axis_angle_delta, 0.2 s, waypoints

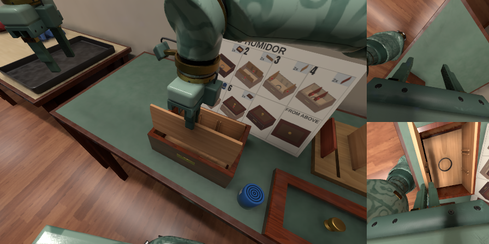R 384 31 206, -4 1 -100, 94 -35 -4, 6. L 484 388 271, 0 -1 -100, 99 17 0, 66. Base. Camera 166 13 470, 63 11 -77, 17 -99 0

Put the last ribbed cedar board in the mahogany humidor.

right position: 0.1 0.0 -1.2; rotation: 0.99 0.16 0.01 0.4; gripper: 0.0
left position: 0.0 0.0 0.0; rotation: 0.70 0.68 -0.23 0.1
